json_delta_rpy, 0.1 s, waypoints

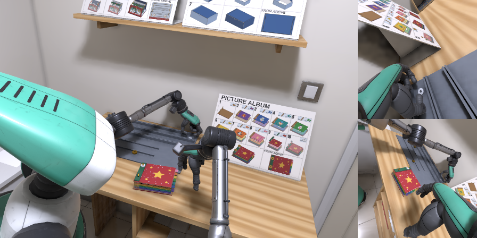R 472 106 168, -1 -2 -100, -12 99 -2, 86, tips 15 -4 124, 24 97 126, 6 97 125, -10 41 66, -21 39 60. L 642 563 26, -1 0 -100, -89 46 1, 16, tips 17 -25 106, 17 -69 108, 6 -43 74, -10 -40 66, -21 -39 60. Base. Camera 236 -467 679, 28 85 -45, 96 -27 8

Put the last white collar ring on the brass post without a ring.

{"right": {"position": {"x": -0.1, "y": 0.2, "z": 0.7}, "rotation": {"roll": 0.1, "pitch": 0.0, "yaw": 0.0}, "thumb": {"thumb_x": 0.1, "thumb_y": 0.1, "thumb_z": 0.0}, "index": {"index_x": 0.0, "index_y": 0.1, "index_z": 0.0}, "middle": {"middle_x": 0.0, "middle_y": 0.1, "middle_z": 0.0}, "ring": {"ring_x": 0.0, "ring_y": 0.1, "ring_z": -0.8}, "little": {"little_x": 0.5, "little_y": 0.3, "little_z": 0.1}}, "left": {"position": {"x": 0.7, "y": 2.5, "z": -12.9}, "rotation": {"roll": -0.1, "pitch": 0.2, "yaw": -0.9}, "grip": 0.18, "thumb": {"thumb_x": 0.0, "thumb_y": -0.1, "thumb_z": -0.1}, "index": {"index_x": 0.2, "index_y": 0.0, "index_z": 0.5}, "middle": {"middle_x": 0.0, "middle_y": 0.0, "middle_z": 0.1}, "ring": {"ring_x": 0.0, "ring_y": 0.0, "ring_z": 0.1}, "little": {"little_x": 0.6, "little_y": -0.1, "little_z": -0.9}}}
